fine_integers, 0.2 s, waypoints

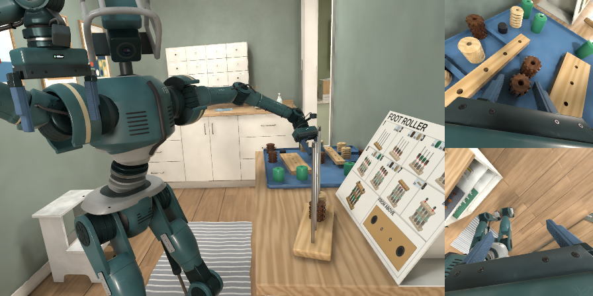R 259 -326 346, 0 0 -100, 0 -100 0, 110. L 388 669 44, 62 -39 -68, -52 -85 0, 60. Base. Camera 807 -593 408, -57 78 -25, 81 58 -7
25919,-32575,34555,-31408,0,-16,11000,38779,66890,4367,25922,-7336,11328,5992,0,0,0

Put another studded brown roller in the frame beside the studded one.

25922,-32594,34549,-31414,0,-12,11000,38899,66726,3803,25950,-7331,11300,5992,-3,-8,-1
